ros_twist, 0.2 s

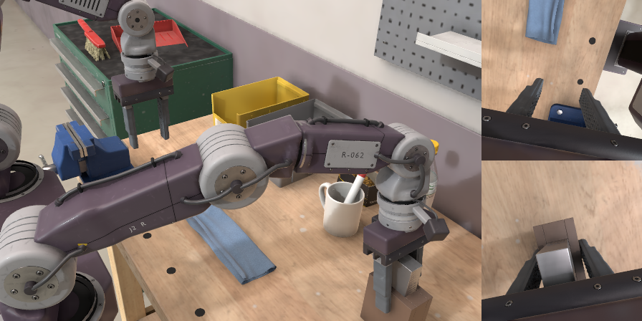R 551 -414 964, 0 -19 -98, -100 0 0, 54. L 350 120 1063, 0 0 -100, -100 0 0, 59. Camera 43 -729 1582, 45 71 -55, 85 -53 0

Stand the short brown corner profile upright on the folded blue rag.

right_twist: {linear: {x: -0.001, y: 0.000, z: -0.002}, angular: {x: 0.00, y: 0.00, z: 0.00}}
right_gripper: {position: 0.014}
left_twist: {linear: {x: 0.000, y: 0.000, z: 0.000}, angular: {x: 0.00, y: 0.00, z: 0.00}}
left_gripper: {position: 0.059}
